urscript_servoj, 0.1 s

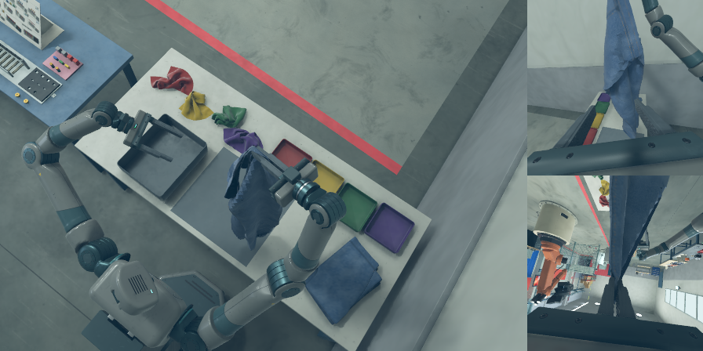R joints 129 19 -39 39 115 -96 158, 576 -99 1955, 18 93 -32, -98 18 -3, 5. L joints 121 70 -85 107 142 -59 -29, 534 237 1612, 29 -87 -41, -95 -32 1, 90. Torso joints 941. Base. Camera 205 -327 2976, 30 16 -94, 59 -80 5
servoj([2.2528, 0.3309, -0.6822, 0.6750, 2.0152, -1.6834, 2.7585]) # right
rq_move(245) # right
servoj([2.1086, 1.2286, -1.4848, 1.8662, 2.4837, -1.0379, -0.5045]) # left
rq_move(76) # left
set_torso([0.941])
set_base([0.000, 0.000, 0.0000])

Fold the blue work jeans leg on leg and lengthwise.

servoj([2.2518, 0.3326, -0.6804, 0.6791, 2.0164, -1.6787, 2.7615]) # right
rq_move(241) # right
servoj([2.1088, 1.2296, -1.4846, 1.8674, 2.4836, -1.0376, -0.5043]) # left
set_base([0.000, 0.000, -0.0003])
